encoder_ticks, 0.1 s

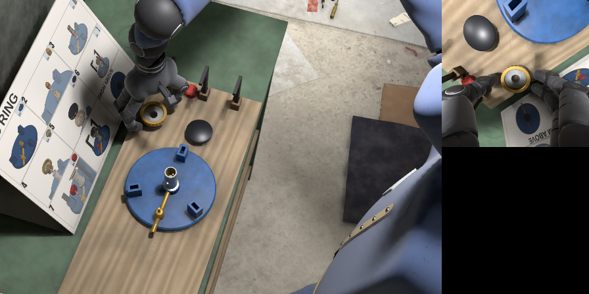R joints 115 16 -114 110 -67 17 113, 676 32 50, -1 0 -100, 35 94 -1, 70, tips 0 -47 176, 15 45 178, -15 45 178. Torso joints 581. Camera 103 640 1428, 26 -40 -88, -78 -63 6
3362,2232,752,3301,1289,2247,3333,70,0,-47,176,15,45,178,-15,45,178,581

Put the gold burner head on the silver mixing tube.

3361,2232,752,3302,1290,2245,3334,69,0,-45,176,15,43,178,-15,43,178,581
